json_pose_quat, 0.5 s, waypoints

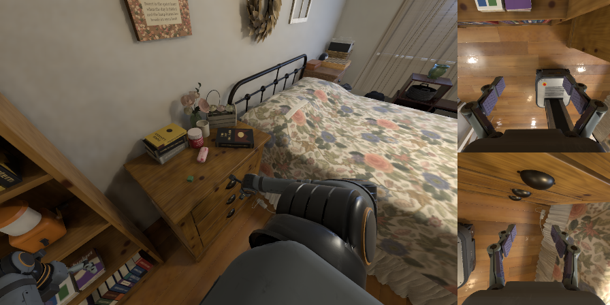R 353 -478 129, 29 -32 -90, 11 -93 36, 69. L 532 216 188, 0 0 -100, 0 -100 0, 106. Head -49 43. Camera 108 -64 855, 48 -55 -68, -75 -66 0
{"right": {"position": [0.353, -0.478, 0.129], "rotation": [0.175, 0.972, 0.081, 0.136], "gripper": 0.069}, "left": {"position": [0.532, 0.216, 0.188], "rotation": [0.001, -1.000, 0.000, 0.001], "gripper": 0.106}, "head": [-0.850, 0.751]}

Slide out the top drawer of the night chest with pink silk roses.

{"right": {"position": [0.361, -0.491, 0.096], "rotation": [0.344, 0.901, 0.145, 0.223]}}
